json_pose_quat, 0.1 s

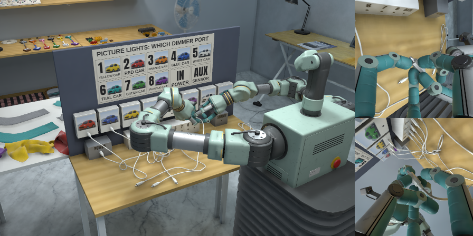R 532 120 177, 32 83 -46, -91 15 -37, 31, tips 0 28 102, 19 11 147, -18 10 146. L 539 135 167, 30 -64 -71, 30 -64 71, 11, tips 0 15 133, 11 -6 132, -10 -6 132. Base. Camera -650 927 924, 76 -46 -47, -51 -86 0
{"right": {"position": [0.532, 0.120, 0.177], "rotation": [0.484, -0.622, 0.584, 0.194], "gripper": 0.031, "thumb": [0.000, 0.028, 0.102], "index": [0.019, 0.011, 0.147], "middle": [-0.018, 0.010, 0.146]}, "left": {"position": [0.539, 0.135, 0.167], "rotation": [0.373, 0.902, 0.200, 0.083], "gripper": 0.011, "thumb": [0.000, 0.015, 0.133], "index": [0.011, -0.006, 0.132], "middle": [-0.010, -0.006, 0.132]}, "base": [0.000, 0.000, 0.000]}

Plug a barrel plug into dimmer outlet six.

{"right": {"position": [0.532, 0.120, 0.178], "gripper": 0.030, "index": [0.016, 0.009, 0.147], "middle": [-0.016, 0.009, 0.147]}, "left": {"position": [0.539, 0.136, 0.167], "gripper": 0.000, "thumb": [0.000, 0.012, 0.131], "index": [0.010, -0.004, 0.130], "middle": [-0.009, -0.003, 0.130]}}
